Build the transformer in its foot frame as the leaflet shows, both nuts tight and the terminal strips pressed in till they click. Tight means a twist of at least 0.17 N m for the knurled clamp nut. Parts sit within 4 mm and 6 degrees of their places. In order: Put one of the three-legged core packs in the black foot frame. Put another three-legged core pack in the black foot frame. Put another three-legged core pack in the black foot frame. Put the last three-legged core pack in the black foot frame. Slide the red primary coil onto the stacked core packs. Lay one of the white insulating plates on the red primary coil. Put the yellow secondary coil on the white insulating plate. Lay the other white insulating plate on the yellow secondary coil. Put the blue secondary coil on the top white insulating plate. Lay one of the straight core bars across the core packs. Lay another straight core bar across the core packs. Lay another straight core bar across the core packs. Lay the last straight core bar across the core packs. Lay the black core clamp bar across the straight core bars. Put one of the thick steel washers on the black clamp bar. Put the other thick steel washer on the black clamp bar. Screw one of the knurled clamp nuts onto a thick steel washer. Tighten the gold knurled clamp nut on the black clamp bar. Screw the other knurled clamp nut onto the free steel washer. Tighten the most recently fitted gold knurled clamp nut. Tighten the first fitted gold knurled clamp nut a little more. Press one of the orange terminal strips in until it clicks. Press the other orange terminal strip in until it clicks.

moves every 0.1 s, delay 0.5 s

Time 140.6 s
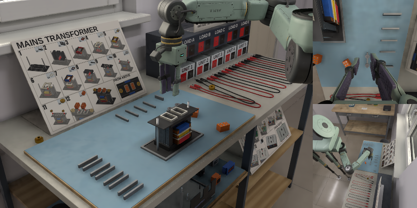C526 R513602489500600499427500568030e600545514

hold
R500505501
R500510501
R500508500
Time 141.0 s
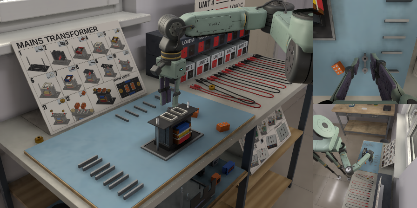C526 R513614491500600500427500568030e600550515

R500503500500500500470
hold
hold
hold
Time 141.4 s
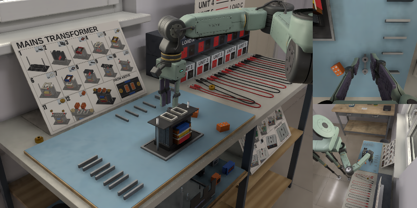C526 R513614491500600500427500568030e600550515

hold
hold
hold
hold
